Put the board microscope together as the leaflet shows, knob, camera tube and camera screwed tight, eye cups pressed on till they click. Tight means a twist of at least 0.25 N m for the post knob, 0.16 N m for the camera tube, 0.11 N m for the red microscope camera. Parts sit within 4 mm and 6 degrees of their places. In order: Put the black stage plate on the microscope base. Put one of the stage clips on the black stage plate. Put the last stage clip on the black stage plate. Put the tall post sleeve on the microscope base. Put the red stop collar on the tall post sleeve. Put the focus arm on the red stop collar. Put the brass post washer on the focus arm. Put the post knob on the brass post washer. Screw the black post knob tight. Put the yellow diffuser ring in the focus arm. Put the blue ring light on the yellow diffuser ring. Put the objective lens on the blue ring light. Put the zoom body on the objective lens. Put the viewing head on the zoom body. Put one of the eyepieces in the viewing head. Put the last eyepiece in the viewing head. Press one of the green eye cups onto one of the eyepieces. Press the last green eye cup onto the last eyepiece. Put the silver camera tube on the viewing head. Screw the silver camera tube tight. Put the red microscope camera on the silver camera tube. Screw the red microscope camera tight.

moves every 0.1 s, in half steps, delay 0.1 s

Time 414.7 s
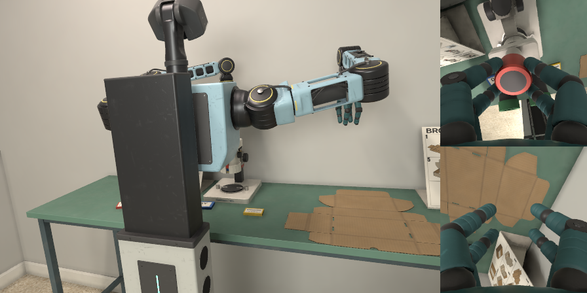C512 R609543527500600500505500600040t519472631i519528631m481528631r481472631e593507454 L504541577500600501579500439023t519519630i519480630m481478631r481521631e430499557

L497500497501604502500i502521491m502523491r502477491e506506500
L497500497501618502500i502521491m502523491r502477491
L497500497501624502500i502521492m502523491r502477491
L497500497500626500500i502521492m502523491r502477491
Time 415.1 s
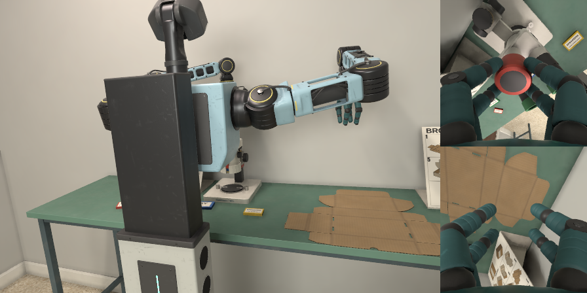C512 R609543527500600500505500600040t519472631i519528631m481528631r481472631e593507454 L504541577500600501528501404023t519519630i519480630m481478631r481521631e431500558

L497500497500628500500i502521491m502523491r502477491e503506501
L497500497501628502500i502521491m502523491r502477491
L495500497501628502500i502521491m502523491r502477491
L495500497499626503500i502521492m502523491r502477491
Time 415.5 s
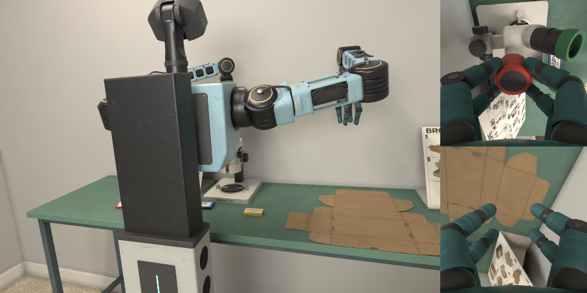C512 R609543527500600500505500600040t519472631i519528631m481528631r481472631e593507454 L504541577500600502451501413023t519519630i519480630m481478631r481521631e430502558

L496500499499626503500t499489497i502521492m502523491r502477491e506506500
L496500499501626502500i502521492m502523491r502477491
L495500497501626502500i502521492m502523491r502477491
L495500497501628502500i502521491m502523490r502477490
